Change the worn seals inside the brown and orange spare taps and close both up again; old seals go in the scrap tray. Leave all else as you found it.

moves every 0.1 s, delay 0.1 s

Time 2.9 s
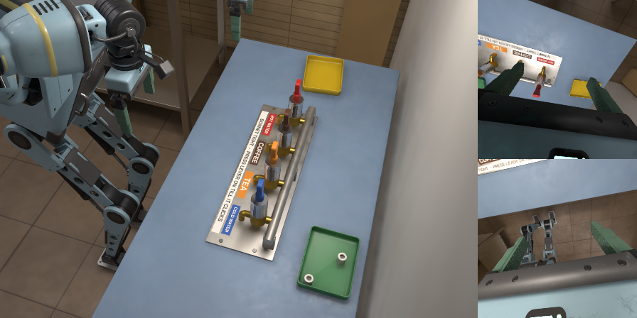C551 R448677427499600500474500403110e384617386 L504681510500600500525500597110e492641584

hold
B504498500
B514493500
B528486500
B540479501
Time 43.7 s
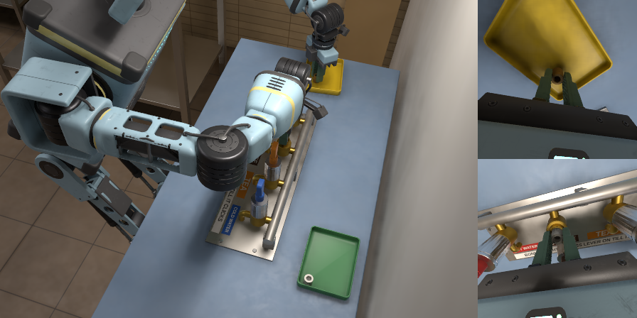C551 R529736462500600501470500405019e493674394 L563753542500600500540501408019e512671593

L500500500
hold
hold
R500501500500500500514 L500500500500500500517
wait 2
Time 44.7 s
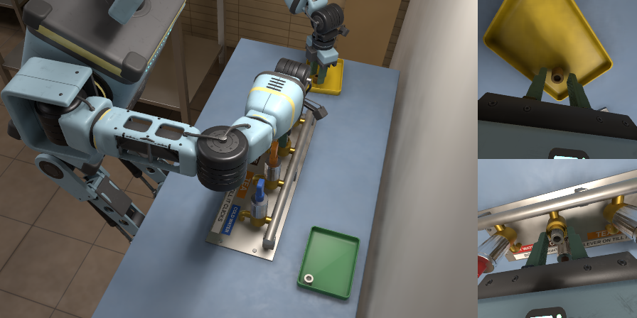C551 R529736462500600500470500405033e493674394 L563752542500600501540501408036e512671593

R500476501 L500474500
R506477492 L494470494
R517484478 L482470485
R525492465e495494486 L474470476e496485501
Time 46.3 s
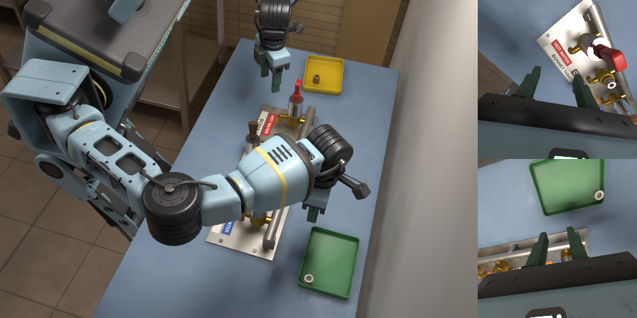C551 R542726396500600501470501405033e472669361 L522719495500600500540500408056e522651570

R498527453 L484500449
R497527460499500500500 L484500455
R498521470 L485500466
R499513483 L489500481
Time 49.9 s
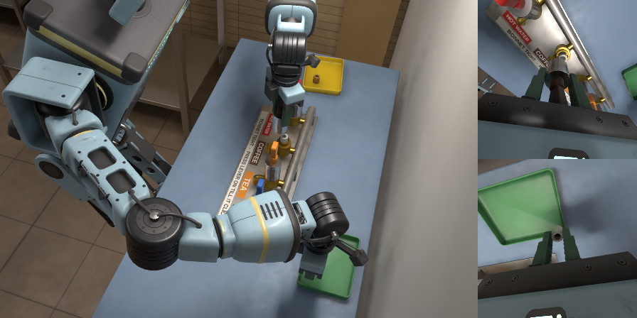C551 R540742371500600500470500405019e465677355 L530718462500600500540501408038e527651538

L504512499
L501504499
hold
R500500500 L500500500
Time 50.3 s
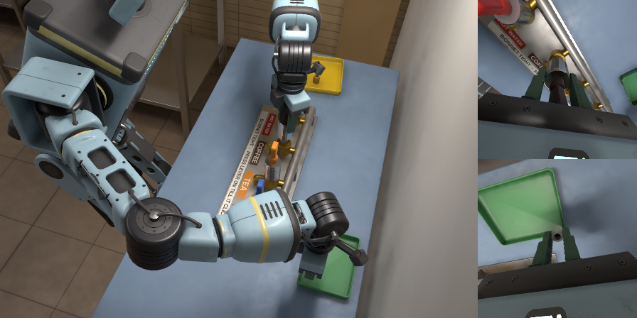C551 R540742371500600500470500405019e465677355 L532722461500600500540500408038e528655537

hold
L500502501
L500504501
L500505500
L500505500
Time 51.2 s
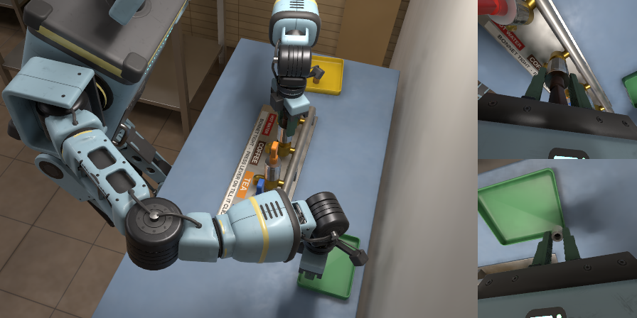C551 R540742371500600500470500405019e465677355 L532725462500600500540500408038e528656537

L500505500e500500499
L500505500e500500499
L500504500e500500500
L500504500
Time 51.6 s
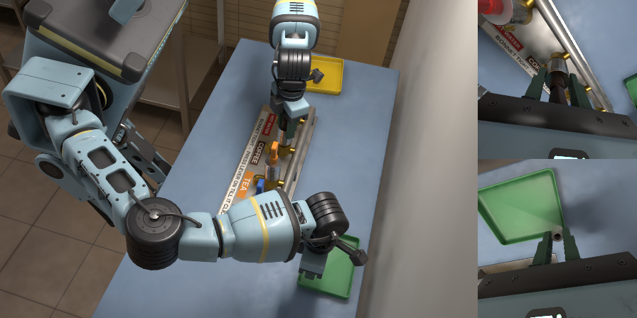C551 R540742371500600500470500405019e465677355 L532728462500600500540500408038e528657537

L500502500
hold
hold
L500501500500522500500
L500501500500545500500
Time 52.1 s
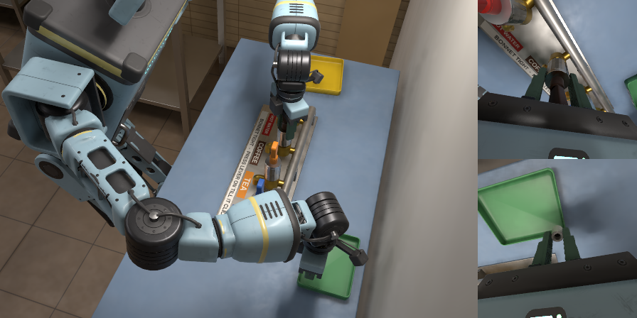C551 R540742371500600500470500405019e465677355 L532729462500600500540500408038e528657536

L500501500500553500500
L500501500500553500500
L500501500500552500500e500502500
L500501500500552500500
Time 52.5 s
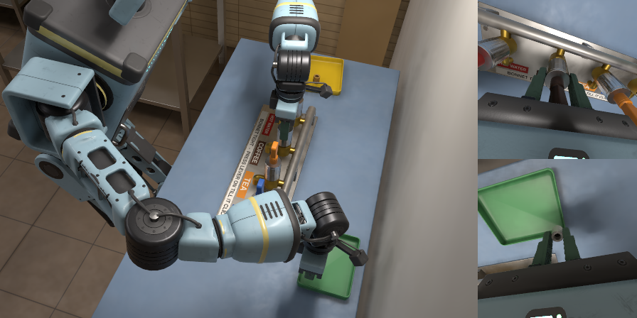C551 R540742371500600500470500405019e465677355 L532729462500600501468501405038e529660537

L500501501500553500500
L500501501499553500500
L501501501500553500500
L501501501500553500500
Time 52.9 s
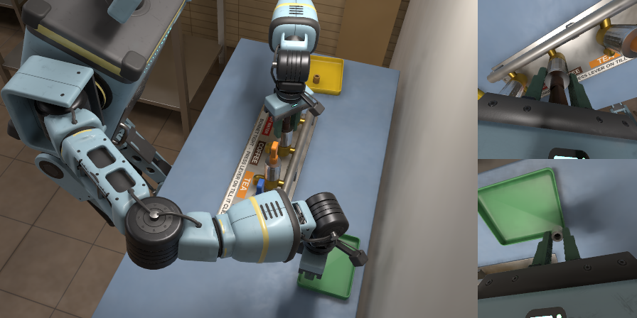C551 R540742371500600500470500405019e465677355 L532729461501600500409501458038e529662537

L501501501500553500500e501503501
L501501501500552500500
L501501501500552500500
L501501501500553500500e500503500
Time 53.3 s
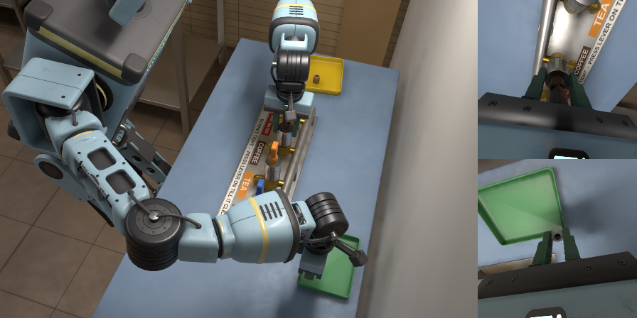C551 R540742371500600500470500405019e465678355 L532729461500600500407500536038e529664538

L501501501500553500500
L502501501500552500500
L502500501500553500500
L502500500500553500500e500501500
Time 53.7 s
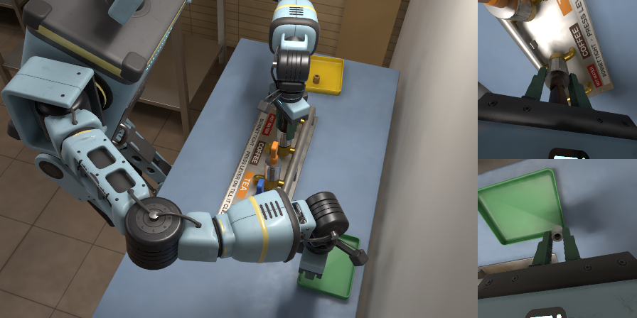C551 R540742371500600500470500405019e465677355 L532729462500600500461500592038e529665538

L502500500500553500500
L502500500499553499500
L502500500499552499500
L502500500500552500500e500500500
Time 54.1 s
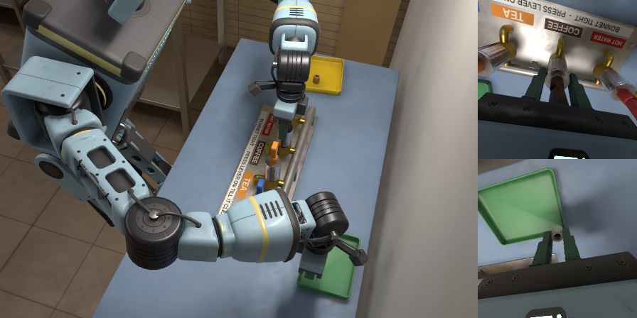C551 R540742371500600500470500405019e465677355 L532729462500600500540500592038e529666538

L502500500500553500500
L502501500499548500510
L502501500499523500500
L501501500500493500500
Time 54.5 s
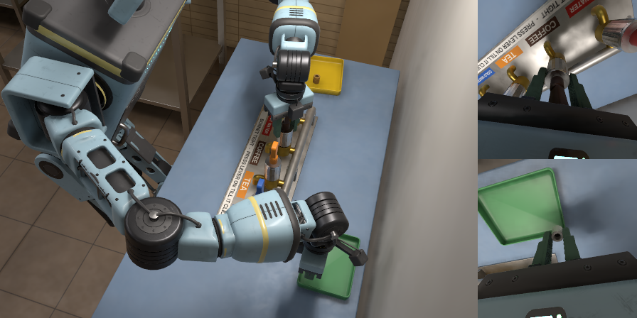C551 R540742371500600500470500405019e465677355 L532729462500600500593500538040e529667538

L500500499500468500500
L499499499500453500500e500496499
L500499500500447500500
L500500500500446500500
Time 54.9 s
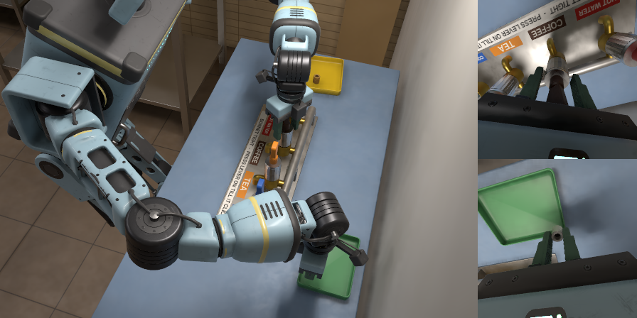C551 R540742371500600500470500405019e465677355 L532729462500600500572500570048e529667538

L500500500500445500500
L500500500500445500500e499494499
L500500500500445500500
L500500500500445500500
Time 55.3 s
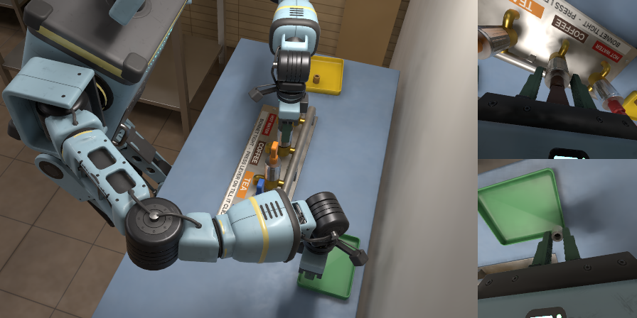C551 R540742371500600500470500405019e465677355 L532729462500600500497500600048e529665538

L499501500500446501500
L500499500500446500500
L500500500500445500500e500496500
L500500500500445500500
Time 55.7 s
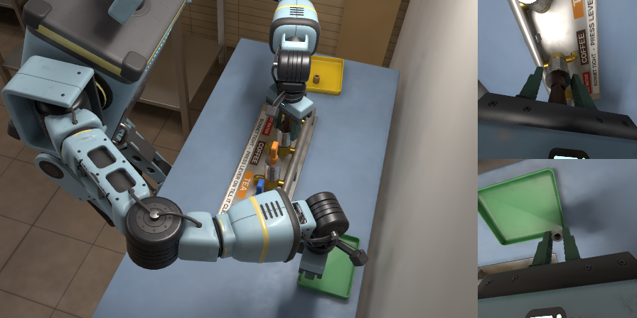C551 R540742371500600500470500405019e465677355 L532729462500600500424500565048e529665538

L500500500500446500500
L500499500500446500500e499494499
L500501500501445500500
L500500500501445500500
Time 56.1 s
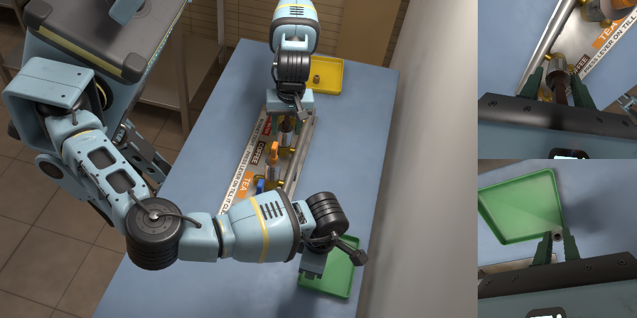C551 R540742371500600500470500405019e465677355 L532729462500600500401500487048e529663538

L500501500500446500500
L500500500500446500500e499493500
L500500500500445500500
L500499500500445500500
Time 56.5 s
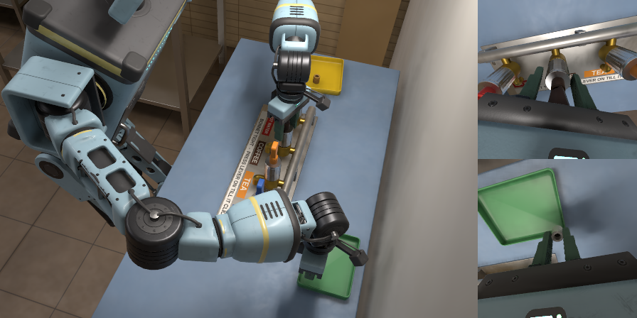C551 R540742371500600500470500405019e465677355 L532729462500600500435500424048e529661537

L500500500500446500500
L500500500500445500500
L500500500500445500500
L500500501501450500500e499493498
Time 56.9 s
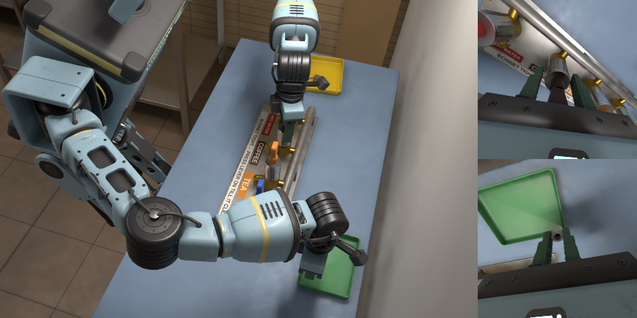C551 R540742371500600500470500405019e465677355 L532729462500600500523500403048e528659537

Re500499500 L500500500501469500500
L500500500500489500500
hold
L499503501
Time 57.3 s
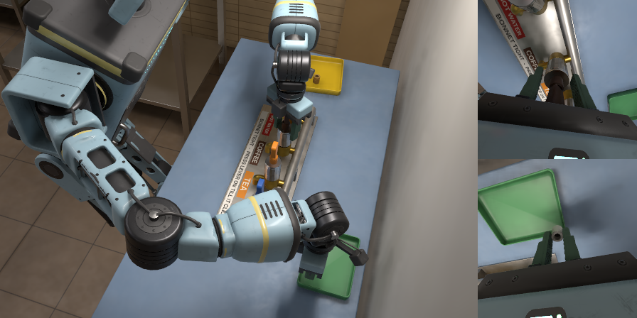C551 R540741371501600500470500405019e465676355 L532728461501600500566500425048e528656536

L500499499500502500481
L500499500500508500500
L500500500500517500500
L500500500500533500500
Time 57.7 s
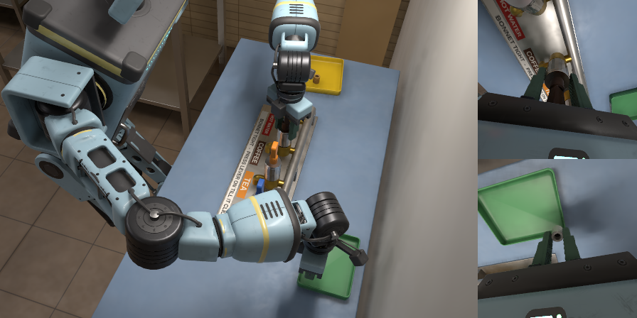C551 R540742371500600500470500405019e465676355 L532729462500600500562500421039e528656536

L500500500500547500500
L500500500500553500500
L500500500499555500500
L500500500499555500500
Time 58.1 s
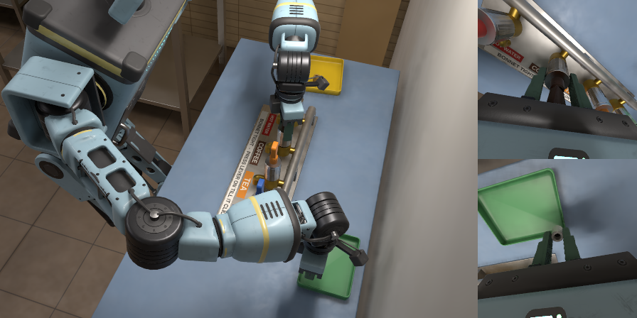C551 R540742371500600500470500405019e465676355 L532729462500600501503501400039e528659536

L500500500500555500500
L500500500500555500500e500502500
L500500501499555501500
L500500501499555501500
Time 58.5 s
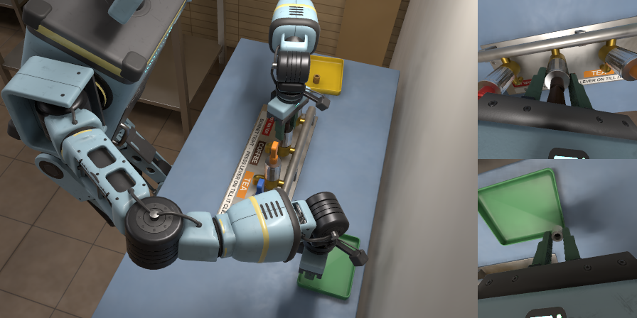C551 R540742371500600500470500405019e465676355 L532729462501600501428501431039e529661537

L501500501500554500500
L501500501500554500500
L501500501500554500500
L501500501500555500500e500500501
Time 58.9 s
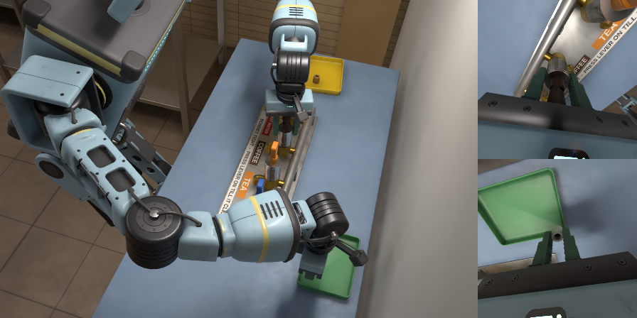C551 R540742371500600500470500405019e465676355 L532729461500600500400500507039e529664537

L501500501500555500500
L501500501500554500500
L501500501500554500500
L502500501500555500500
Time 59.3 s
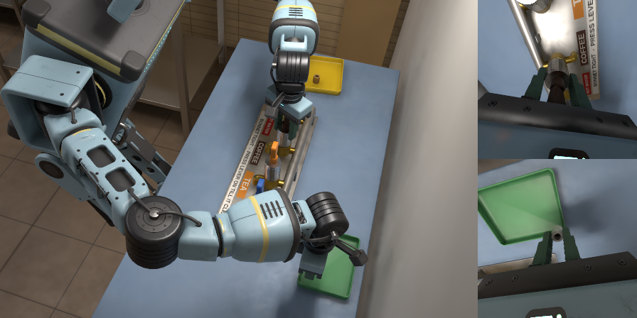C551 R540742371500600500470500405019e465676355 L532729462500600500431500572039e529665537

L502500500500555500500
L502500500500555500500
L502500500500554500500e500498500
L502500500500554500500
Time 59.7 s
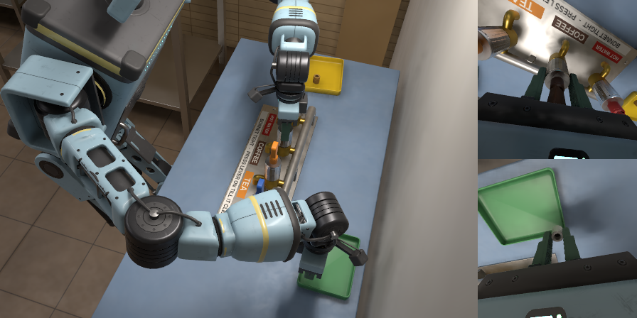C551 R540742371500600500470500405019e465676355 L532729462500600500517500599039e529667538

L502500500500555500500
L502499500500555500500
L502499500500549500510
L501499500500524500509
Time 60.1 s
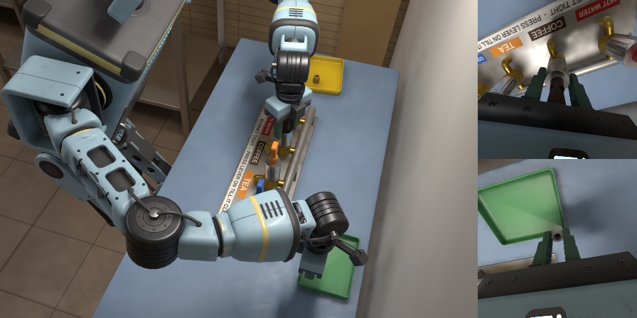C551 R540742371500600500470500405019e465676355 L532730462500600500584500554039e529667538

L501499500500494500500
L500500500500469500500
L500500500500452500500e500496499
L500500500500446500500
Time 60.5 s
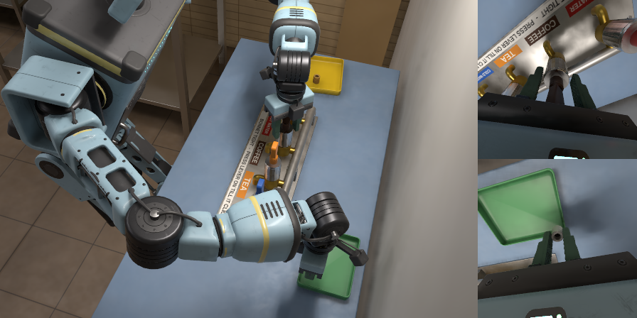C551 R540742371500600500470500405019e465676355 L532729462500600500584499554048e529667538

L500500499500446500500
L500500499500445500500
L500501500500445500500e500497500
L500500500500445500500
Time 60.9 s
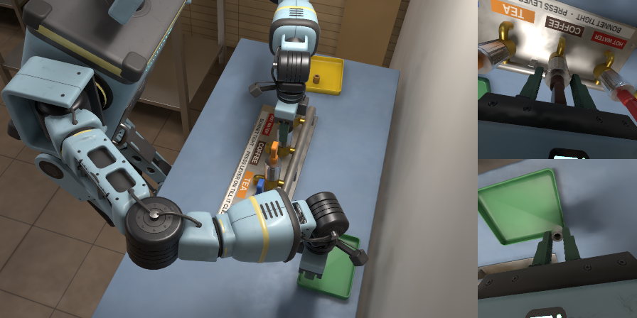C551 R540742371500600500470500405019e465676355 L532729462501600500528499596048e529666538

L500500500500446500500
L500500500500446500500
L499500500500445500500e499494500
L500500500500445500500
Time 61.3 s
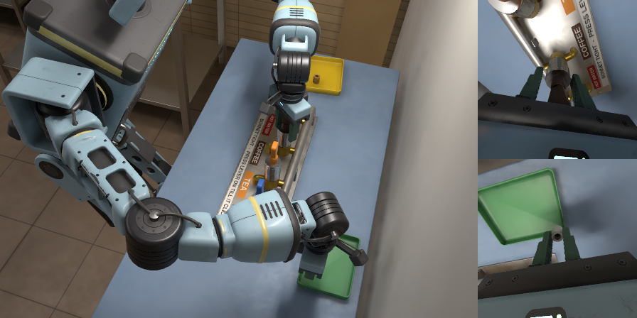C551 R540742371500600500470500405019e465677355 L532729462500600501439500579048e529665537

L500500500500445500500
L499501500500445500500
L500499500500446500500
L500500500500446500500e499493500
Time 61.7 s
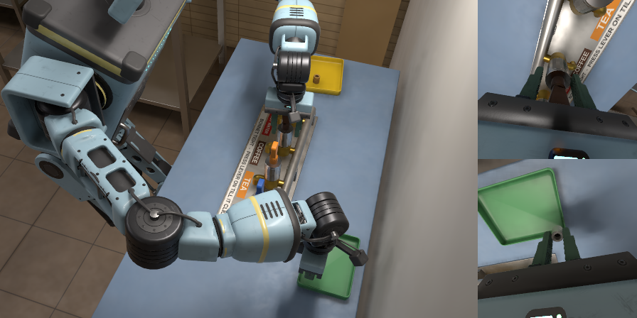C551 R540742371500600500470500405019e465676355 L532729462500600501400500508048e529664537

L500500500500445500500
L500500500500445500500
L500501500500446500500
L500500500500445500500
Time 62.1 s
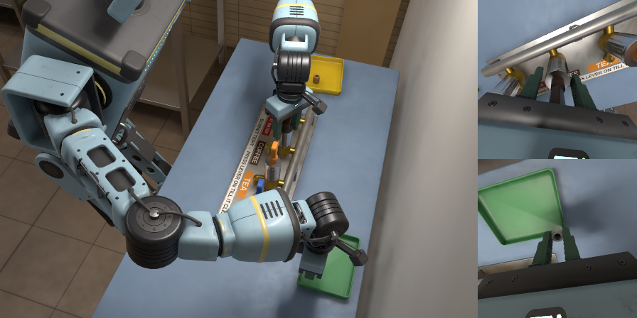C551 R540742371500600500470500405019e465676355 L532729462500600500421500439048e529662537

L500500500501445500500e499493498
L500500500501446500500
L500499500500446500500
L500499500500445500500
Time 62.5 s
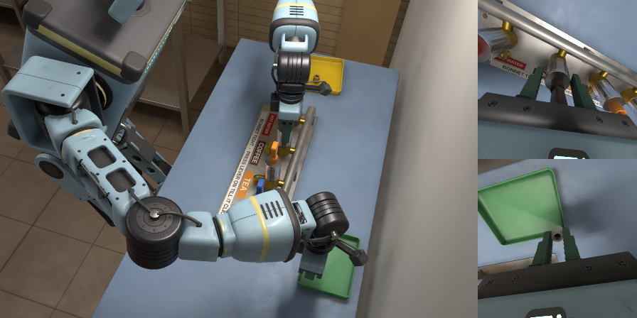C551 R540742371500600500470500405019e465677355 L532730462500600501502501400048e528659536

L500500501500449500500
L500500500500468500500
hold
hold
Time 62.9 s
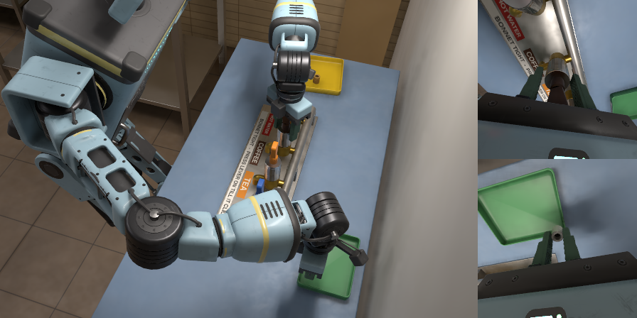C551 R540742371500600500470500405019e465676355 L532729462500600500565500424048e528658537

hold
L500501500500508500481
L500501500500518500500
L500500500500532500500e500500500
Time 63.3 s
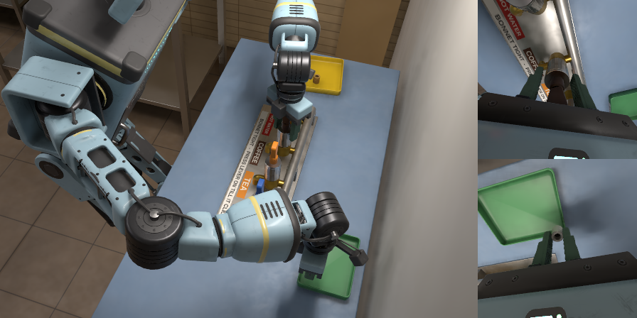C551 R540742371500600500470500405019e465676355 L532729462500600500562500422044e528658536

L501500500500544500500
L501500500500549500500
L501499500500550500500
L501499500500550500500
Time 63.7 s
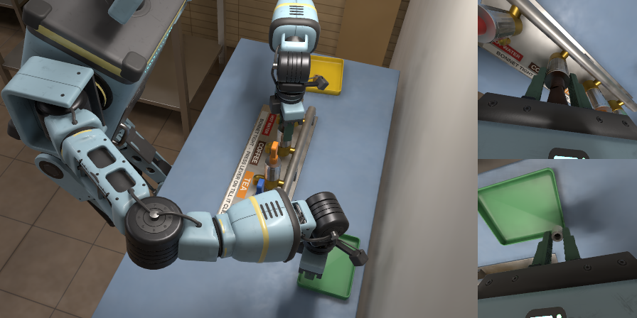C551 R540742371500600500470500405019e465676355 L532730462500600500507500400038e529660537

L501499500499550500500
L501499500499551500500e500500501
L501499500499551500500
L501499500499550500500
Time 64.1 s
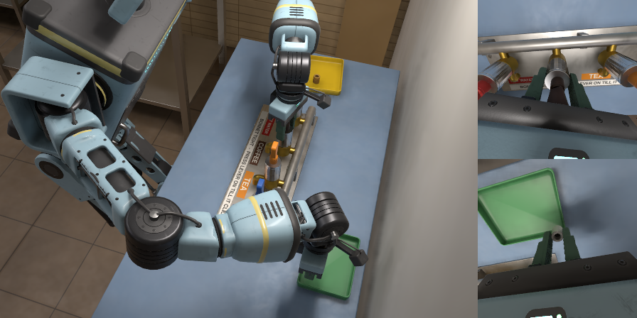C551 R540742371500600500470500405019e465676355 L532730462500600501435500424038e529661537

L501499500499550500500
L501499501500551500500
L501499501500551500500
L501499501500550500500
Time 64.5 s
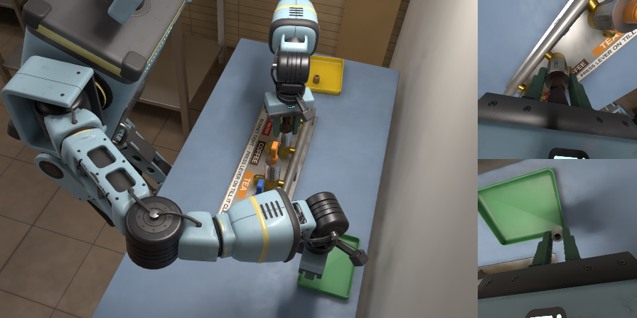C551 R540742371500600500470500405019e465676355 L532730462500600501400500491038e529663537

L501499501500550500500e500499501
L501499501500550500500
L501499500500551500500
L501499500500551500500
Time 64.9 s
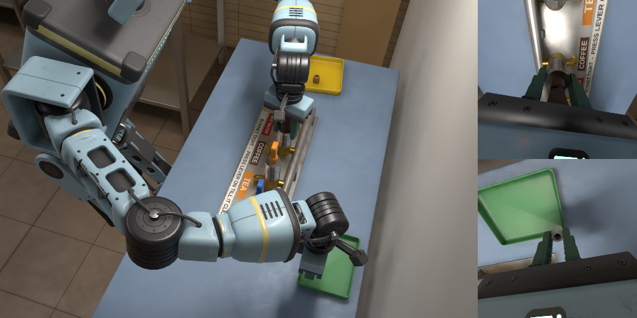C551 R540742371500600500470500405019e465676355 L532730462500600501422500562038e529664537

L501499500500551500500
L501499500500550500500
L502499500500550500500e500500501
L502499500500550500500
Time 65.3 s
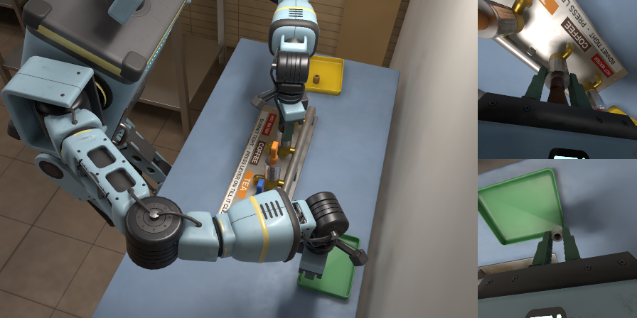C551 R540742371500600500470500405019e465676355 L532730462501600501487500599038e529666538

L502499500500551500500
L502499500500551500500
L501499500500550500500
L501499500500550500500e500499500
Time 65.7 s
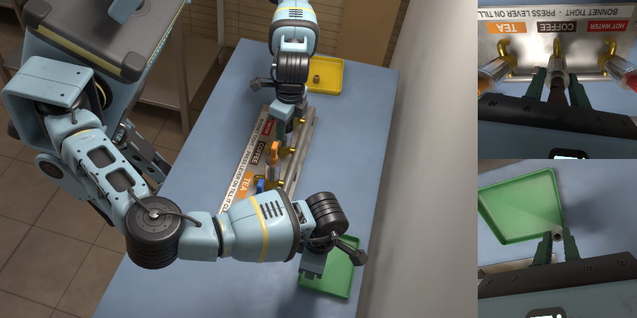C551 R540742371500600500470500405019e465676355 L532730462501600501561499580038e529667538

L501499500500546500510
L501499500500521500500
L501499500500493501500
L500500500500469501500
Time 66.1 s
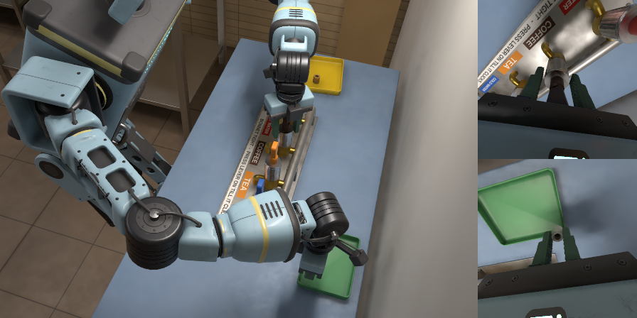C551 R540742371500600500470500405019e465676355 L532730462501600500594499534048e529667538

L500500500500452500500
L500500500500446500500e500496499
L500500500500446500500
L499500500500445500500
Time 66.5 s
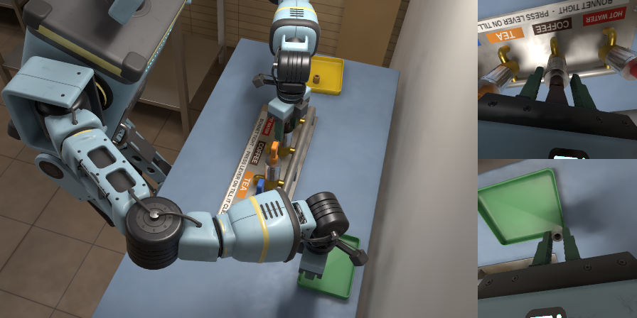C551 R540742371500600500470500405019e465677355 L532730462500600500556500583048e529667538

L500500500500445500500
L500500500500445500500
L500500500500446500500e499494499
L500500500500446500500
